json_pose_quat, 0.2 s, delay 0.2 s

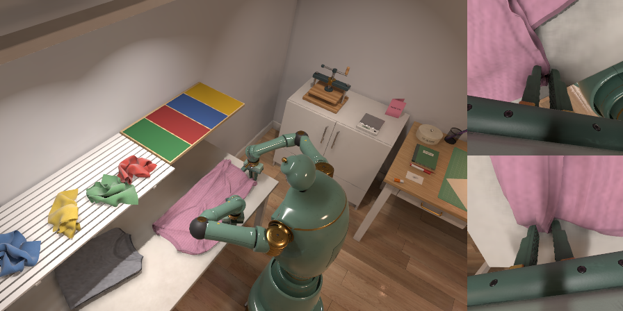R 482 -236 796, -13 -1 -99, 99 9 -14, 20. L 386 140 795, 6 6 -100, -74 -67 -9, 13. Base. Camera -101 987 2302, 37 -61 -70, -81 -58 8
{"right": {"position": [0.482, -0.236, 0.796], "rotation": [0.046, -0.673, -0.736, 0.050], "gripper": 0.020}, "left": {"position": [0.386, 0.140, 0.795], "rotation": [0.040, -0.914, 0.404, -0.018], "gripper": 0.013}, "base": [0.000, 0.000, 0.000]}

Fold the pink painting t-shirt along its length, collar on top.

{"right": {"position": [0.474, -0.236, 0.797], "rotation": [0.047, -0.673, -0.736, 0.051], "gripper": 0.010}, "left": {"position": [0.393, 0.145, 0.795], "rotation": [0.041, -0.914, 0.404, -0.018], "gripper": 0.000}}
